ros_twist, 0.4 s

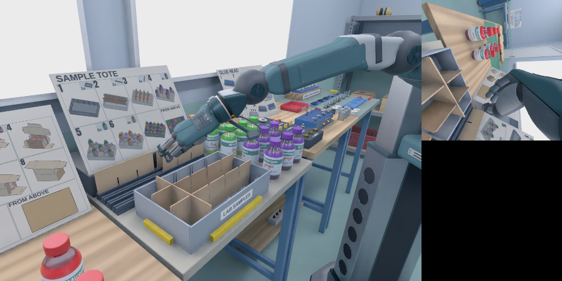R 161 -825 153, -40 -51 -76, 73 -68 7, 13, tips 15 33 124, 21 60 125, 4 61 125. Base. Camera 716 -765 412, -93 5 -37, 4 100 3

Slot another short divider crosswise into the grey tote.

twist: {linear: {x: -0.001, y: 0.001, z: 0.000}, angular: {x: 0.00, y: 0.00, z: 0.00}}
gripper: {position: 0.013}
thumb: {thumb_x: 0.000, thumb_y: 0.000, thumb_z: 0.000}
index: {index_x: 0.000, index_y: 0.000, index_z: 0.000}
middle: {middle_x: 0.000, middle_y: 0.000, middle_z: 0.000}
cmd_vel: {linear: {x: 0.191, y: -0.009}, angular: {z: -0.230}}
